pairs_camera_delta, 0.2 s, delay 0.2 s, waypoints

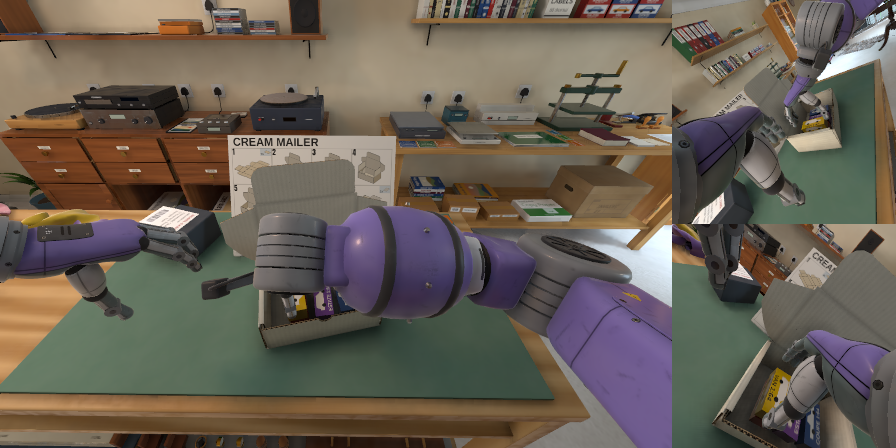R -83 109 449, -2 75 67, -22 -65 73, 84, tips 15 -3 124, 22 96 125, 4 96 125, -13 96 122. L -246 86 355, 18 66 73, -71 60 -37, 84, tips 15 3 124, 21 -96 125, 4 -96 125, -12 -96 122. Base. Head 0 38. Camera 1292, 0 -79 -62

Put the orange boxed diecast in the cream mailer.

R: position x=+83 y=-46 z=-32 rotation rx=-0.1 ry=+0.1 rz=-0.1 grip=+1 thumb thumb_x=+0 thumb_y=-1 thumb_z=+0 index index_x=+0 index_y=+0 index_z=+0 middle middle_x=+0 middle_y=+1 middle_z=+0 ring ring_x=+0 ring_y=+0 ring_z=+0 | L: position x=+0 y=+0 z=+0 rotation rx=-0.2 ry=-0.5 rz=+0.1 grip=+1 thumb thumb_x=+0 thumb_y=+1 thumb_z=+0 index index_x=+0 index_y=+0 index_z=+0 middle middle_x=+0 middle_y=+0 middle_z=+0 ring ring_x=+0 ring_y=+0 ring_z=+0 | base forward=+0 left=+0 turn_left=+0.0 | head pan=-0.9 tilt=+0.0
